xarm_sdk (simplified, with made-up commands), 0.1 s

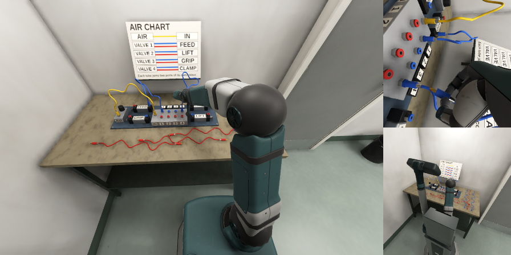R 671 214 998, 67 -28 -69, 45 89 8, 0, tips 18 35 106, 19 57 107, 7 45 63. Base. Head 0 49. Camera 18 172 1473, 66 0 -75, -1 -100 0
arm.set_servo_cartesian([671.0, 214.0, 998.4, 173.6, 46.0, 148.3])
arm.set_gripper_position(3)
arm.move_thumb(18.3, 35.5, 105.5)
arm.move_index(18.6, 56.8, 107.1)
arm.move_middle(6.8, 44.7, 63.1)
base.move(0.0, 0.0, 0.0)
head.move(-0.4, 48.6)

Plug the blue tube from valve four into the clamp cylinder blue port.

arm.set_servo_cartesian([713.1, 182.6, 982.8, 177.7, 52.6, 151.7])
arm.set_gripper_position(1)
arm.move_thumb(21.0, 55.5, 92.2)
arm.move_index(22.9, 37.8, 94.4)
arm.move_middle(6.8, 44.8, 63.0)
head.move(-0.5, 48.6)
